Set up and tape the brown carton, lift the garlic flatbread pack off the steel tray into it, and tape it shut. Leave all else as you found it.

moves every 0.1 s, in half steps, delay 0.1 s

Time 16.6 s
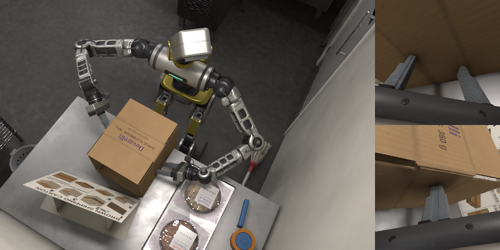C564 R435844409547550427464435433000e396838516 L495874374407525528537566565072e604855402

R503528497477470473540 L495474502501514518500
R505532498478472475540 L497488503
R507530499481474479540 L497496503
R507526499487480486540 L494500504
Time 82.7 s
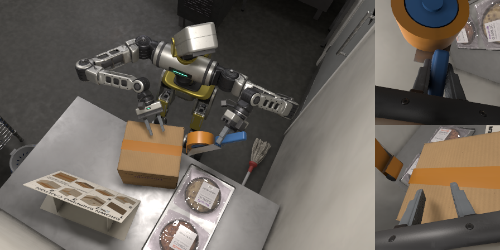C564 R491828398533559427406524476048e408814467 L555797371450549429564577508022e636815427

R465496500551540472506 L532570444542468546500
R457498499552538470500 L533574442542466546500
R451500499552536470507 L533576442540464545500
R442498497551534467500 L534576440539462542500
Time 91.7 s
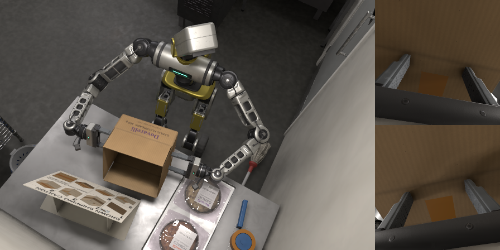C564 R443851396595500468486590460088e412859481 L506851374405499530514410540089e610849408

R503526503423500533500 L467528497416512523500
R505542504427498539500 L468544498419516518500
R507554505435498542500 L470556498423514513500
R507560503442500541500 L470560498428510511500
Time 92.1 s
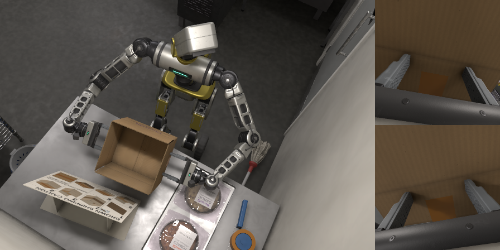C564 R440856397593505464466547418088e413863484 L502856372408504540534453582089e599854405

R508560501453502534500 L472560499442506510500
R511554500465502526500 L476554501456504507500
R513538499478500517500 L479538504472500504500
R514522497490498509500 L483520504486498503500
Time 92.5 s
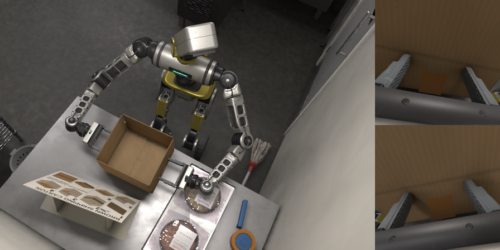C564 R438869399590514459458505410088e414867489 L499869370411515542542495591089e592857404

R509510499497498503500 L493508501
R501502503 L501500498
R492498508 L509496495
R485496509 L516494492
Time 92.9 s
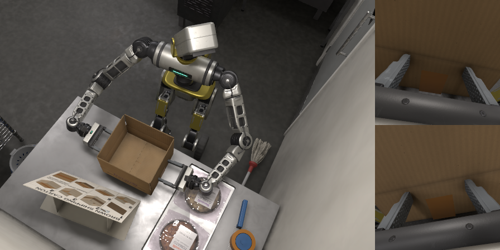C564 R438871399589516458457499409088e415867489 L499871370411516542543501590089e592858404

R487498505 L513498495
L505500498
hold
hold
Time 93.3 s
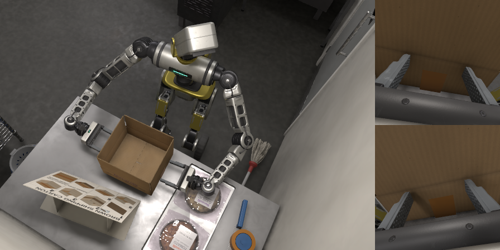C564 R436871400590516458458499409088e414866490 L501871369410516541542501591089e593858405

R497460503 L510460498497500497500
R492422503501502503460 L524426495493500491505
R490412504509514515460 L558436492481498477500
R488420503519526527460 L590470488471496462507e575432503
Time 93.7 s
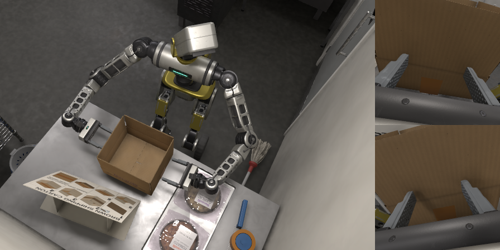C564 R434860401588518457456500410062e412864490 L505861368411523540541503591094e597853403

R486424503524532536460 L611488484464496452500e580424512
R486432503524534536463 L623498482460494446506
R491458501514522523500 L626500479458494445500
R496486500505508509500 L629498478456496445503
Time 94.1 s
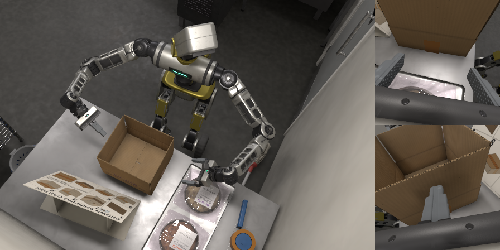C564 R432844401568547444437499423000e403851497 L530858365426563523540514590107e614838406

L629496476457496443500
L620494479462494447500
L573496485476496468500
L524500495492500488500
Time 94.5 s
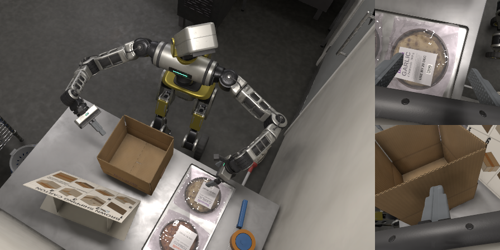C564 R431844401566549443435499424000e402849497 L557857360456590497544524586110e625828414

hold
L497500501
L498504499
L493528495
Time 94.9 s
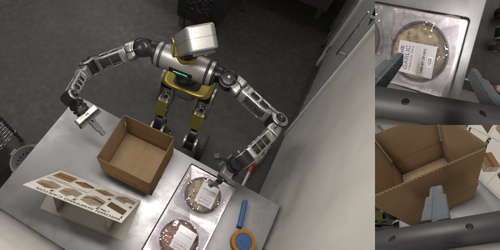C564 R431844401567549443436499424000e402849497 L558857360459591496545524586110e626827415

L490556492
L489568491
L489568489
L489568489
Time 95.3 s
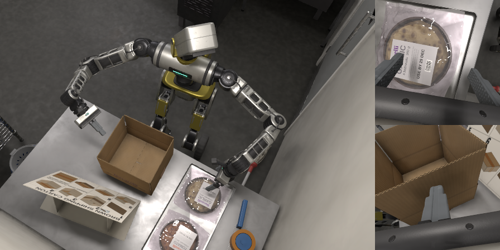C564 R431844401567549443436499424000e402849497 L556869358459591496545524586110e625830414

L489566489
L489554489
L489540485503500499500
L490530483
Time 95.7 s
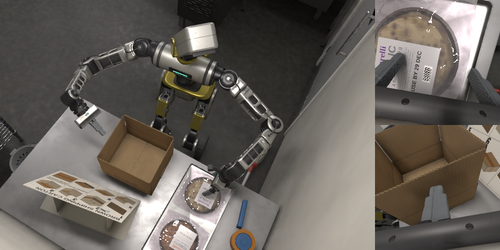C564 R431844401567549443436499424000e402849497 L553882355459591497545524586110e623834413

L491524485503500499486
L493518486500500500500
L493516486495500502490
L494512484491500505490
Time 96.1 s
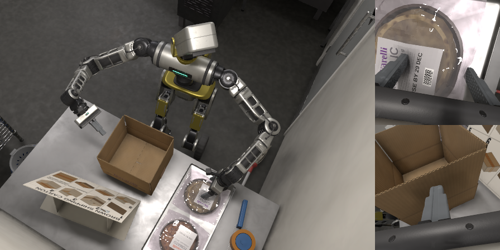C564 R431844402567548443436499424000e402849497 L552885352458590495545526585088e620836411

L493510486489498506490
L493508486486498507490
L494508489484500508490
L494506489482500507490
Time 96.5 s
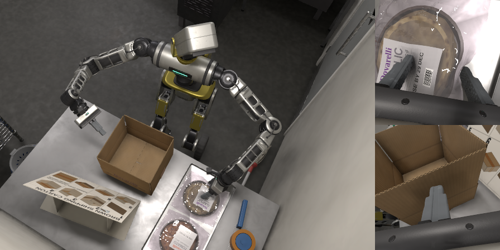C564 R431844402567548443436499424000e402849497 L550885349452587485543538582081e622837412

L494506489481500509490
L494506489480500511490
L492506488477498512490
L493506491477498512490
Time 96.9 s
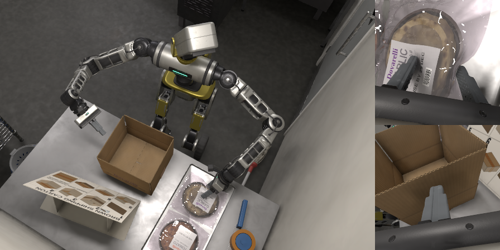C564 R431844402567548443436499424000e402849497 L549884348446580473540552575066e626836416

L495508491477500512490
L497506492481500509490
L498506495486500507490
L499504497489500506490
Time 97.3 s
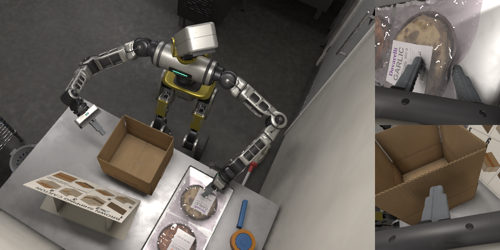C564 R431844402567548443436499424000e402849497 L549884347441571462535565567052e629836420

L500504500492500503490
L502502501495500502490
L502500501497500501490
L501494503500500500490
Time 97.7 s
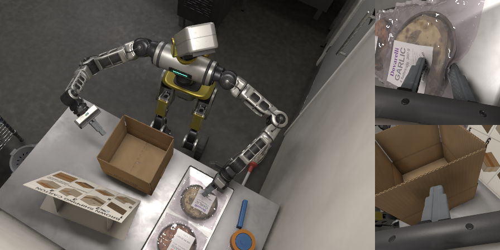C564 R431844401567549443436499424000e402849497 L549884347439568459533569564042e631835421

L503484503503500499490
L504470506508500497490
L504456506513500495490
L504444506517500490490e493480486
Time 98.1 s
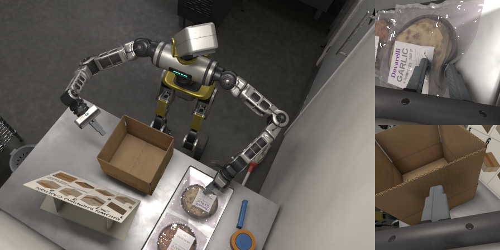C564 R431844401567549443436499424000e402849497 L550880348441571463535565568032e631834422

L504436506523500488490e482484475
L503432508528500486490
L505434509528500486490
L504456506517500490490
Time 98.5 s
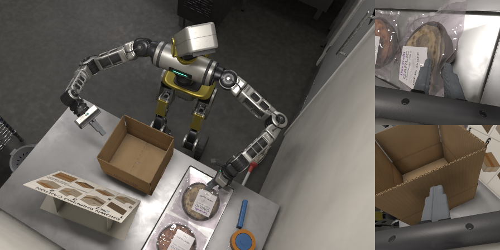C564 R431844401567549443436499424000e402849497 L550866350448582477541547578018e627831417

L501484503506500496491
L500498500500500500492
L500498500499500502493
L502498501500500500494
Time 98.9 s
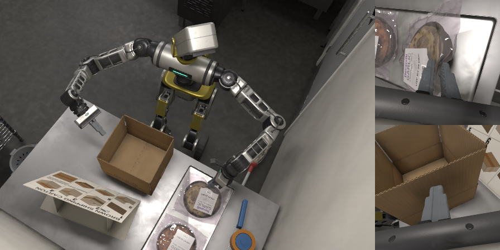C564 R431844401567549443436499424000e402849497 L551863350451585481542542580012e624830413

L502498501500500500494
L500498500499500502495
L500498500499500502495
L500498500498500499495
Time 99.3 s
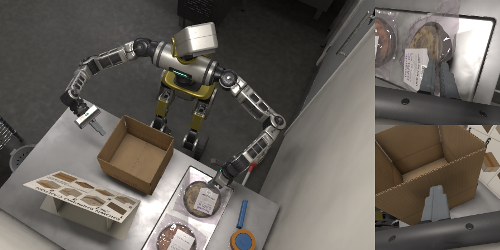C564 R431844401567549443436499424000e402849497 L551863350450585482542542580009e625830414

hold
L499500502500500500500
hold
hold
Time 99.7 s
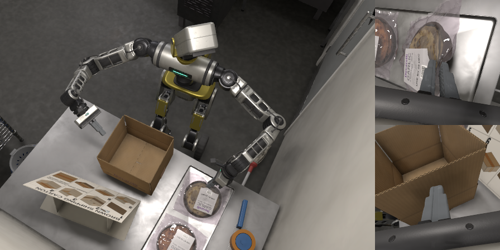C564 R431844401567549443436499424000e402849497 L551863350451585481542542580009e625830414

hold
hold
hold
hold
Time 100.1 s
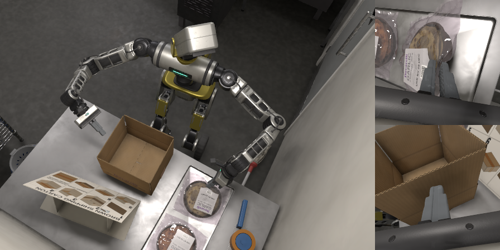C564 R431844401567549443436499424000e402849497 L551863350451585481542542580009e625830414

hold
hold
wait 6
L500498500
hold
